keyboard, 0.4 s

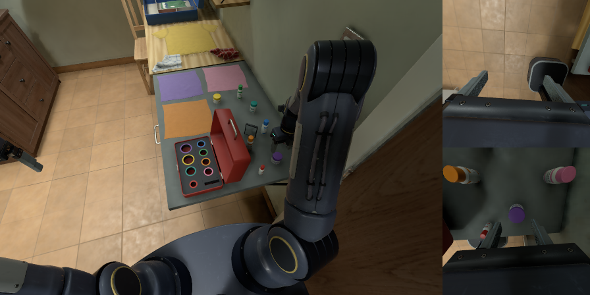R 247 653 451, 1 100 -1, 96 0 27, 58. L -559 459 238, 0 100 0, 97 0 26, 110. Base. Head -15 55. Camera 1532, 0 82 57, 100 0 0

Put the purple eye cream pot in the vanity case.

R> f18 w1
